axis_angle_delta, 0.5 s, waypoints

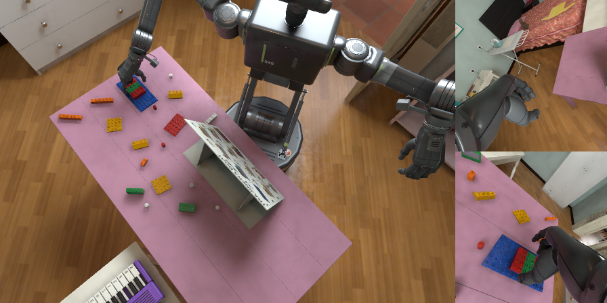R 248 -572 76, 0 1 -100, 87 -50 0, 56, tips 15 -2 124, 15 95 125, 6 44 74, -10 40 66, -22 39 59. L 388 428 409, 0 0 -100, -97 -25 0, 26, tips 15 -26 124, 21 -67 126, 4 -67 125, -12 -68 122, -28 -70 109. Base. Camera 835 32 1223, -35 -10 -93, -33 94 3

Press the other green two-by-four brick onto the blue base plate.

right position: 0.0 0.1 0.0; rotation: -0.97 -0.22 -0.08 0.1; gripper: 5.6; thumb: -0.1 0.0 0.0; index: 0.1 0.1 0.0; middle: 0.0 0.0 -0.1; little: 0.1 0.0 0.0
left position: 0.0 0.1 -0.1; rotation: -0.98 -0.21 -0.04 0.1; thumb: 0.0 0.0 0.0; index: 0.0 0.0 0.0; middle: 0.0 0.0 0.0; ring: 0.0 -0.1 0.0; little: 0.0 0.0 0.0
base: 0.8 -2.8 6.7
